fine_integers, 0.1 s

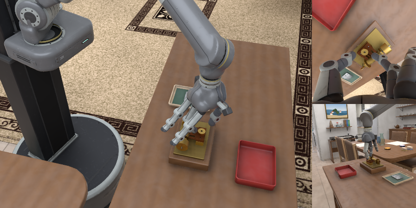R 724 10 114, 0 0 -100, -52 -85 0, 44, tips 0 -35 176, 30 122 159, 0 32 178, -30 122 159. Camera 977 -684 898, -38 61 -69, 85 53 0
72390,1035,11434,-30228,8556,70,4425,0,-3522,17583,3034,12248,15902,0,3233,17788,-3034,12244,15905

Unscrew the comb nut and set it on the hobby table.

72456,1086,11365,-29486,10909,45,4404,0,-3471,17574,3034,12529,15633,0,3305,17804,-3034,12526,15636
